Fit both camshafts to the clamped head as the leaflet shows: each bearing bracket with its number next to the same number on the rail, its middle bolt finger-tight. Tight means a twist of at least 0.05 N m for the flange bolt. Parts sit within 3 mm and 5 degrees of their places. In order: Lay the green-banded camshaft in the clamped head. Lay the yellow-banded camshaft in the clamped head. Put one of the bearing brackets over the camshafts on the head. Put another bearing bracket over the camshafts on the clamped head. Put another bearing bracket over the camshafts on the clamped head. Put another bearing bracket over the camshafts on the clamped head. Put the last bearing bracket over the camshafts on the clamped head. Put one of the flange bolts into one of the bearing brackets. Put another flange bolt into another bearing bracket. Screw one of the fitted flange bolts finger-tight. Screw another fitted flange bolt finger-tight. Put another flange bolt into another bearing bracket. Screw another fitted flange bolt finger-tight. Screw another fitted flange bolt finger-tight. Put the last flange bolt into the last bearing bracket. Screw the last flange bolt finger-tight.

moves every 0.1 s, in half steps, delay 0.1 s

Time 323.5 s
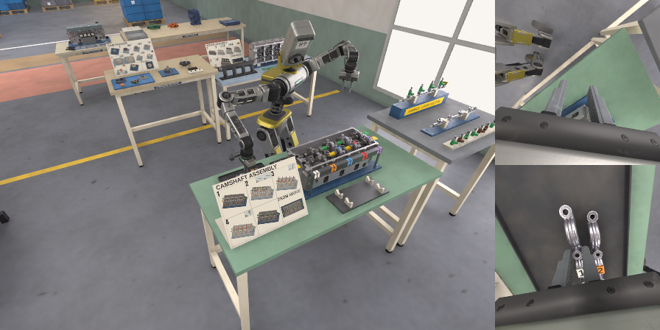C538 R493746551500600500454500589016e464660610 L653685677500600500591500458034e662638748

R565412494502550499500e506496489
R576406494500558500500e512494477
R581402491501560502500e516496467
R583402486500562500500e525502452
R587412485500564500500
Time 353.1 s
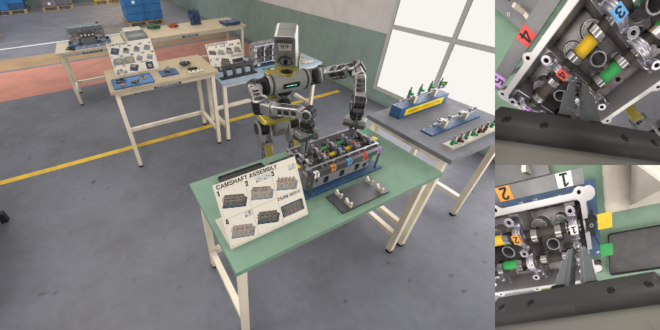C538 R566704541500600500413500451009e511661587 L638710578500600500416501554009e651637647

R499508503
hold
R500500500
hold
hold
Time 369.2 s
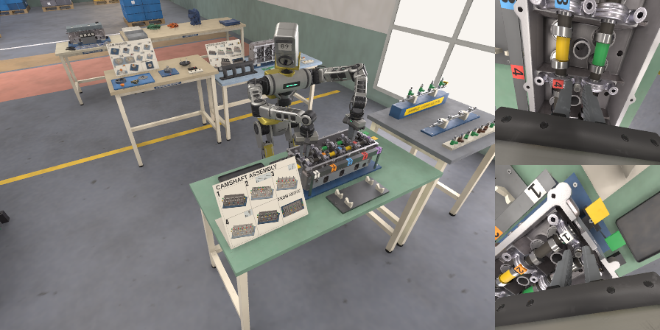C538 R566710541500600500400500493018e511664586 L638710578501600500463500593018e654642647

hold
hold
hold
R502500499500504500500 L498500501500504500500
R502500499500542500500 L500500500500544500500e500500500
R502500499500588500500 L500500500500590500500e502504499
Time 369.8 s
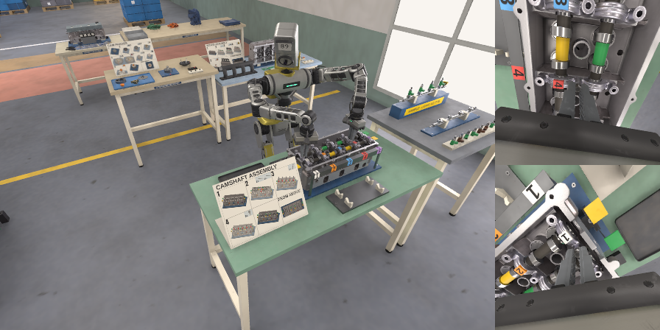C538 R566710541499600500400499506009e511664586 L638710578501600500476500597009e654643647

R503500501499612498500 L500500500500612500500
R504500498499618498500 L500500500500614500500
R504500498500618500500 L500500500500616500500
R504500498499618498500 L500500500500616500500
R506500498499618498500 L500500500500616500500
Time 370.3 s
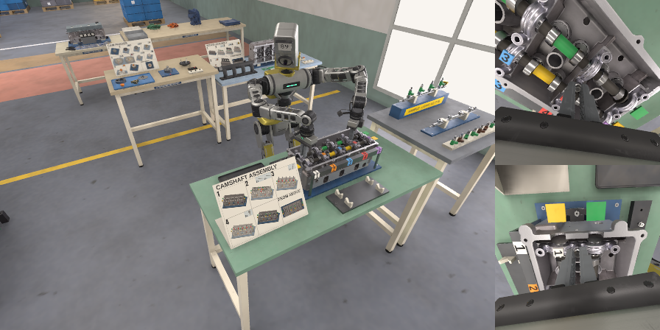C538 R566710541499600501448499585009e511664586 L638710578500600499566500575009e656645647

R506500498497618499500 L500500500500616500500
R506500498497618499500 L499500498500618500500
R506500498497618499500 L499500498502618499500e501506497
R506500498497618499500 L499500498500616500500e501504497
R506500498497618499500 L499502498500616500500e502506499
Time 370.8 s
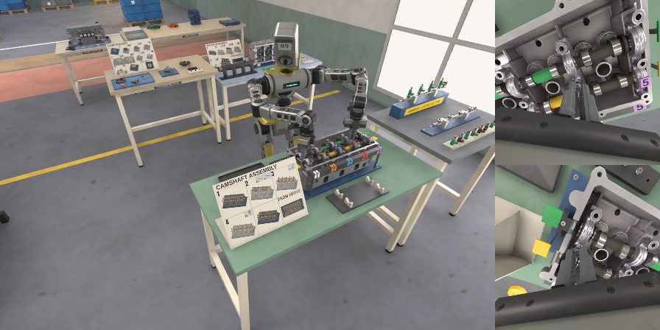C538 R566710541499600501552500586009e511664586 L638710578500600500597500476009e658649647

R506500498497618499500 L499502498500616500500
R506500498497618499500 L499502498500616500500
R505500496497618499500 L500502500501616502500
R503500497497618499500 L498502501501618502500
R503500497497618499500 L498502501500618500500
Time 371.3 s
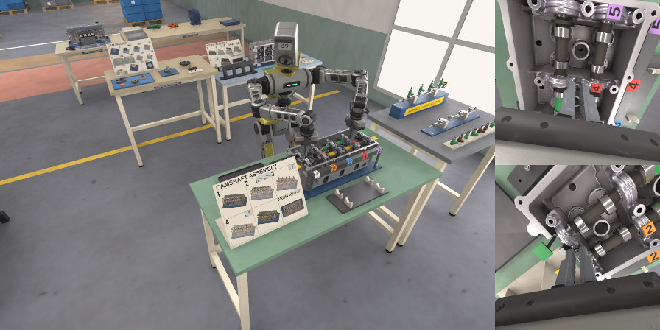C538 R566710542499600501598501483009e511665586 L638710578500600500513500401009e659652647

R502500495497618499500 L498504501500616500500
R502502495497618499500 L498504501500616500500
R502502495498618501500 L498504501503616501500e497504497
R502502495500618500500 L498504501503618501500e497502497
R500500496499618498500 L498504501502618499500
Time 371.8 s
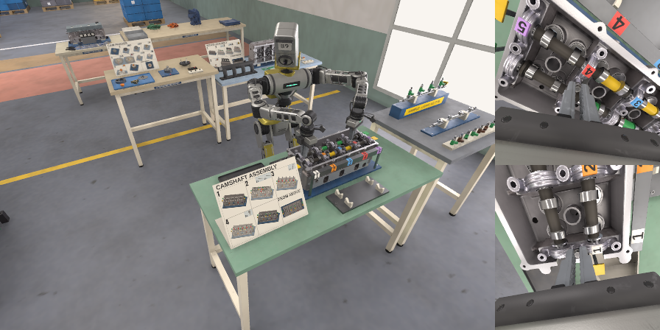C538 R566710541500600501530501405009e512665586 L638710578500600500418500443009e659654647

R500500496497618499500 L498504501500616500500
R500500496498612501500 L498504501500610500500
R501500497500574500500 L498504501502574499500
R501500497500530500500
hold
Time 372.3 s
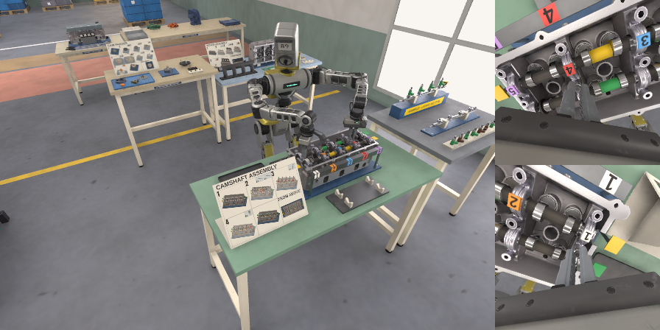C538 R566710541500600501456500410009e512666586 L638710578500600500401500515009e659655646

hold
R499500498497500499514 L498504501500500500514
R499500498497500499509 L498504501500500500509
hold
hold
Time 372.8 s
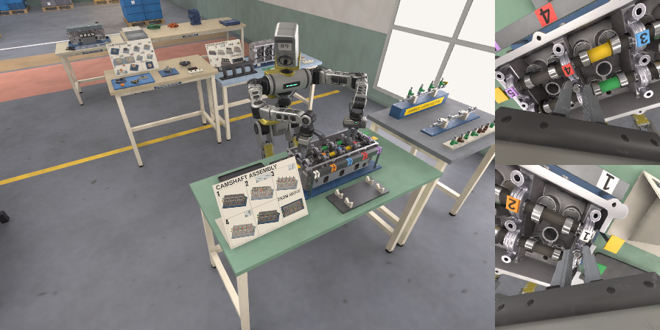C538 R566710541500600500456500410018e511666586 L637711578500600500401500516018e659655646

R500500500500496500500 L500500500500494500500
R500500500500456500500 L500500500500456500500
R500500500500412500500 L500500500500412500500
R501500502500390500500 L500498500500388500500
R501500502500384500500 L500498500500384500500e498488501
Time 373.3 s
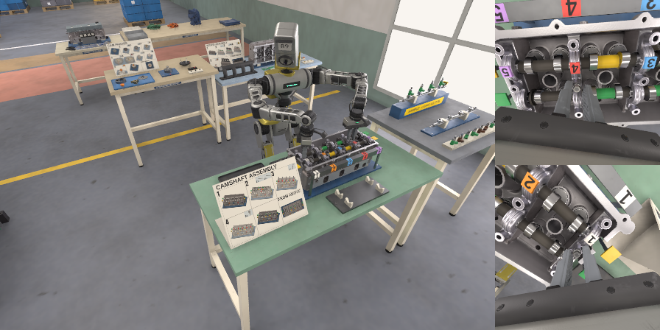C538 R566710541500600500508500400018e511666586 L637710578500600500408500462018e659655646

R498500501501384502500 L500498500500384500500e498486501
R498500501500384500500 L500498500500384500500e498490501
R500502500500382500500 L500500500498384501500e501494502
R500500500500384500500 L500500500498384501500e501492502
R502498499500384500500 L500500500500384500500
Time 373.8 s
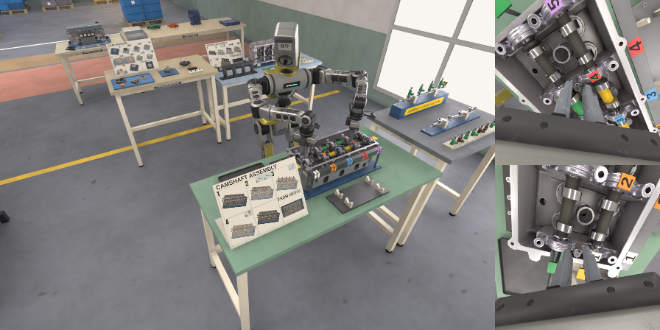C538 R566710541500600500592500461018e511665586 L637710578500600500491500400018e659652647

R500500500500384500500 L500500500500382500500
R499502498500384500500 L502500499500382500500
R499500498500384500500 L503498501500384500500
R500500500500384500500 L500498500500384500500
R503500501500384500500 L500500500500384500500e496484502
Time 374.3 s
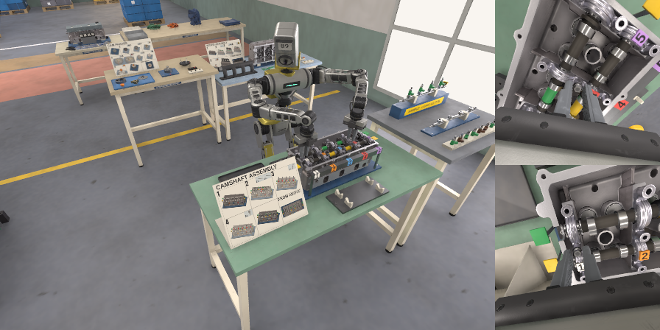C538 R566710541500600500583500555018e511664586 L638710578500600500578500438018e658651647

R502500499499384498500 L500500500500384500500e496484502
R500500500499382498500 L500500500500384500500e496486502
R498500501500382500500 L500500500500384500500e494488502
R500498500501384502500 L500500500500384500500
R500498500500384500500 L500500500500384500500
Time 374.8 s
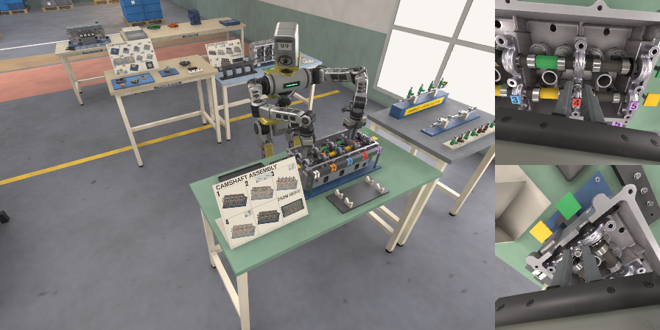C538 R566710541500600500478500598018e511664586 L638710578500600500587500550018e657647647

R500498500500384500500 L500500500500384500500
R498502501500384500500 L500500500500384500500
R499502503500384500500 L500500500500384500500
R498500501500384500500 L499500498500384500500
R498500501500390500500 L498500501502388499500
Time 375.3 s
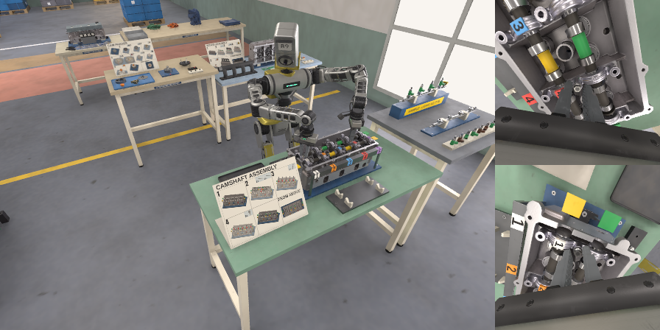C538 R566710541500600500403500526018e510664586 L638710578500600500496500600018e655644647

R500500500500428500500 L500500500502426499500
R500500500500472500500 L500500500500472500500
hold
hold
R500500500500500500482 L500500500500502500482
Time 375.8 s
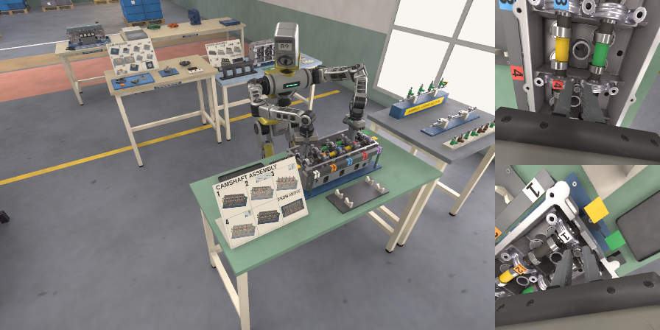C538 R566710541500600500400500494018e510664586 L637710578500600500464500593018e655643647

Le496494500
L500500500500500500500
hold
R500500500501506502500 L500500500500506500500
R500500500500544500500 L500500500500544500500
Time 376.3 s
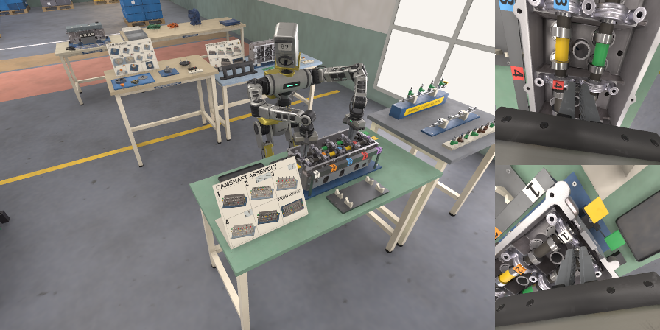C538 R566710541500600500400500495009e510664586 L637710578500600500465500594009e654642647

R501500497500588500500 L500500500500588500500
R501500497500610500500 L502500499500610500500
R501500497500616500500 L502500499500616500500
R501500497500616500500 L502500499500616500500
R499500498498616501500 L502500499500616500500
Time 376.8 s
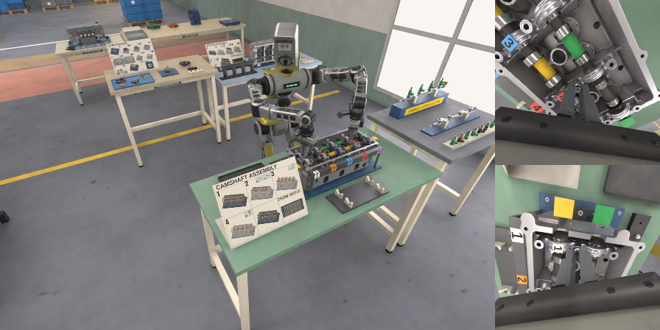C538 R566710541500600501439500579009e511664586 L637710578500600500558500582009e656646647

R499500498498616501500 L502500499500616500500
R499500498500618500500 L502500499498616501500e505504502
R499500498500618500500 L501500497498616501500
R499502498500616500500 L499500498500616500500
R502502499500616500500 L499500498500616500500
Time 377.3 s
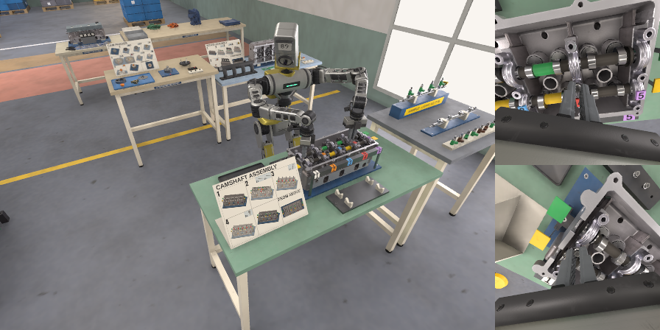C538 R566710541500600500543500590009e510664586 L638710578500600500599500487009e658649647

R502502499500616500500 L499500498500618500500
R502502499500616500500 L499500498500618500500
R502500499500616500500 L497500499500616500500
R502502499500616500500 L497500499500616500500
R502502499500616500500 L497500499500616500500e500504500
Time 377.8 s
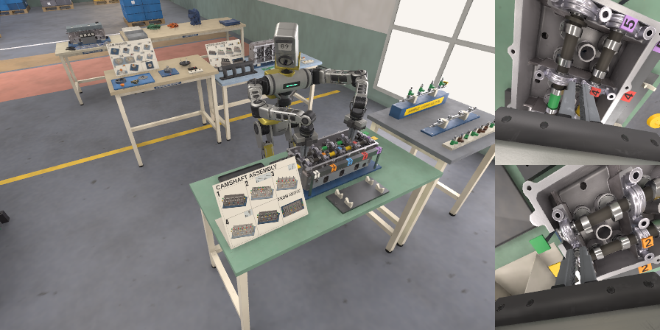C538 R566710541500600500600500504009e510665586 L638710578500600500534500406009e659652647

R502502499500616500500 L497500499501616502500e500502500
R502502499500616500500 L498500501501618502500
R502502499500616500500 L498500501501618502500
R503502501500616500500 L496500502500616500500
R502502499500616500500 L498500501500616500500
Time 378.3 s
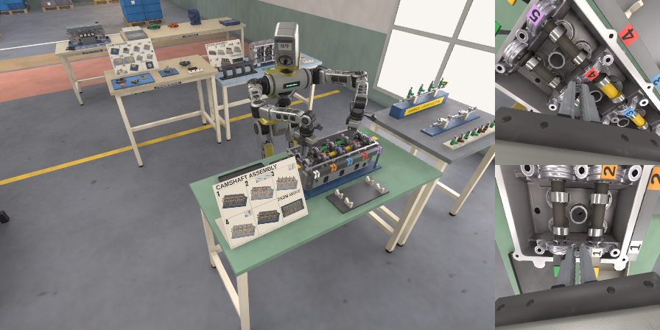C538 R566710541500600500550500413009e510665586 L638710578500600500432500426009e659654647

R502502499500614500500 L499500503502618499500
R504502498500616500500 L499500503502616499500
R504502498500612500500 L500500500503610501500
R504502498500572500500 L500500500503574501500
R504502498500526500500
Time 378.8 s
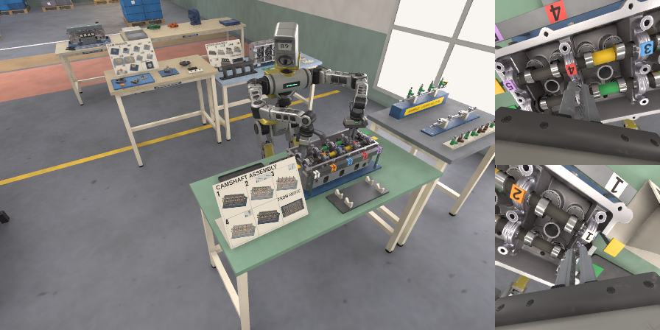C538 R566710541500600500461500408009e511666586 L638710578500600500401500510009e659656646

hold
L501500502500500500500
hold
hold
R500500500500500500500
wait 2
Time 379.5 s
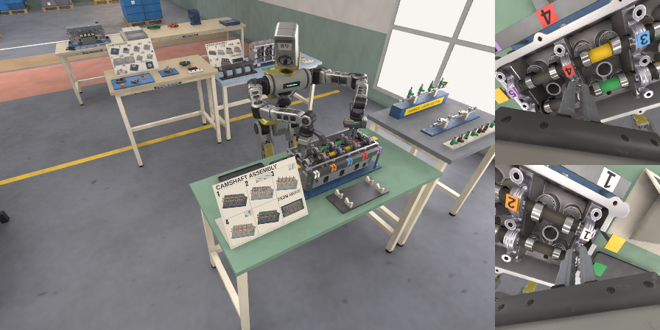C538 R566710541499600501456500410009e511666586 L638710578500600500401500516009e659656646

hold
R502500499500500500514 L501500502500500500515
R500500500500500500509 L501500502500500500509
R500500500500498500500 L500500500500498500500
R500500500499464498500 L500500500502464499500
R502502499499418498500 L498500501502418499500
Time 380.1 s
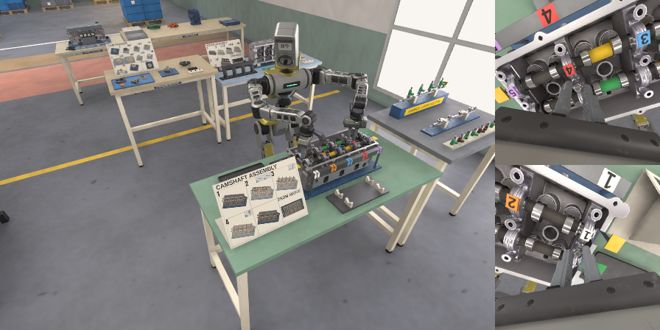C538 R566710541500600500465500406018e511666586 L638710578500600501400500505018e659656646

R500502500500390500500 L498500501500392500500
R500500500500384500500 L500500500498386501500
R500500500500384500500 L503500501500384500500
R500500500500384500500 L500500500500384500500
R500500500500384500500 L500500500500384500500e498488501
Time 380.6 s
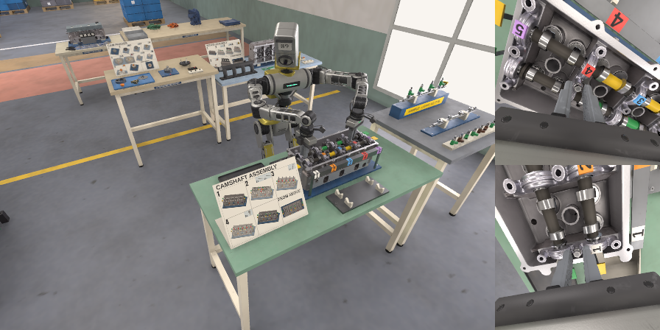C538 R566710541500600500565500424018e511665586 L638710578500600500446500416018e659655647

R500500500500384500500 L500500500500384500500
R500498500499384498500 L500498500500382500500
R502498499499384498500 L500500500500382500500
R500500500500384500500 L502500499500384500500
R500500500500384500500 L502500499500384500500
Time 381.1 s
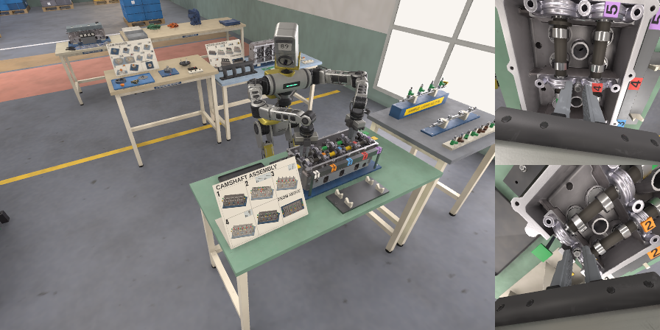C538 R566710541500600500598500522018e511665586 L638710578500600500550500413018e659653647

R500500500500384500500 L500500500500384500500
R500498500500384500500 L498500501500384500500e498486501
R500498500500382500500 L500500500500384500500e496484502
R502500499500382500500 L500500500499384498500
R500502500500384500500 L500500500500384500500
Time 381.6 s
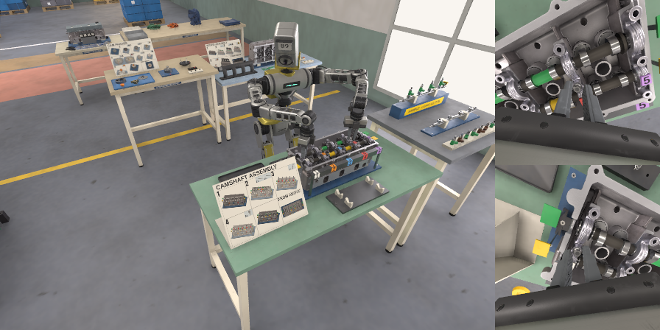C538 R566710541500600500525500597018e511664586 L638710578500600500600500504018e658650647

R500498500500384500500 L500500500500384500500
R500498500500384500500 L500500500500384500500
R500500500500384500500 L500500500500384500500
R500500500500384500500 L500500500500384500500
R500500500500384500500 L500500500500384500500e493484499
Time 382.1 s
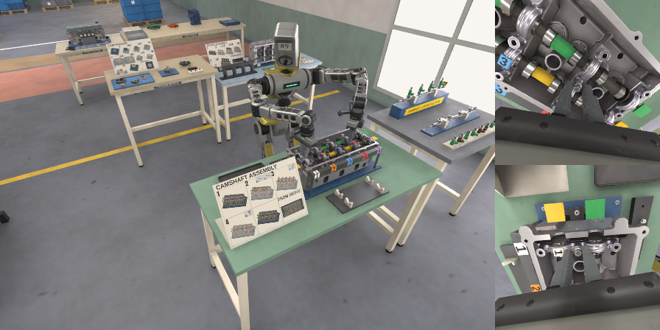C538 R566710541500600500426500567018e511664586 L638710578500600500543500590018e657648647

R500500500500384500500 L500500500500384500500
R500502500500386500500 L500500500500384500500
R500502500500418500500 L500502500500418500500
R500500500501464502500 L500500500500464500500
hold
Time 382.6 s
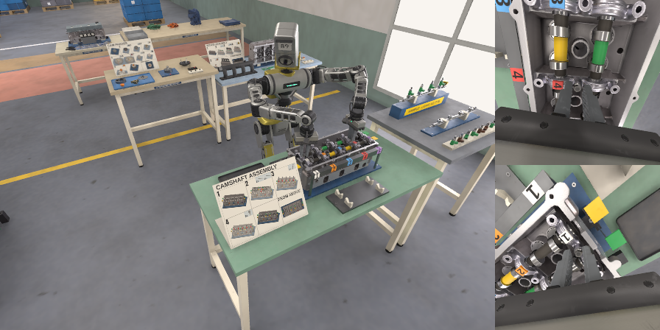C538 R566710541500600500400500493018e511664586 L638710578501600500464500593018e656645647

R500500500500500500500
hold
R500500500500500500482 L500500500500502500482
R500500500
hold
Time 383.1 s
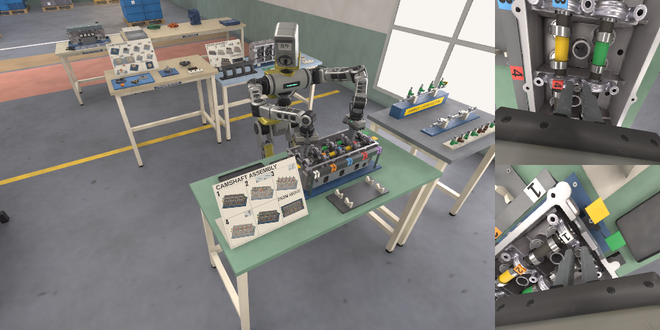C538 R566710541499600500400499493009e511663586 L638710578501600500464500593009e656645647

hold
R502500499500502500500
R503500501499536498500 L498500501500534500500
R503500501499582498500 L498500501500582500500
R503500501500608500500 L498500501500610500500
R503500501500616500500 L498500501502616499500
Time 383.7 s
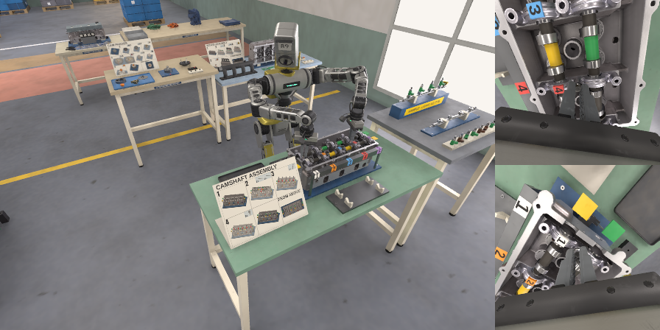C538 R566710541499600500409499542009e511664586 L638710578501600499514500599009e657647647

R503500501499618498500 L498500501502618499500
R503500501499618498500 L498500501500618500500
R503500501499618498500 L499500503501618502500e505506502
R504500500499618498500 L499500503501618502500e503504501
R504500498499618498500 L499500503500618500500
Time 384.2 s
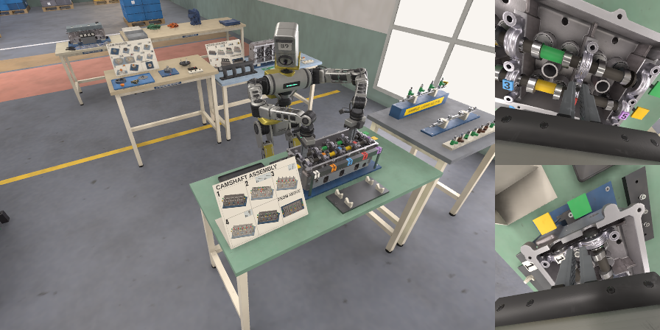C538 R566710541500600500495500600009e511664586 L638710578500600499594500533009e658649647

R504500500499616498500 L499500503500618500500
R504500500499616498500 L499500503502618499500
R504500500500618500500 L499500503502618499500
R504500500498618501500 L499500503503618501500
R504500500497618499500 L499500503501618502500
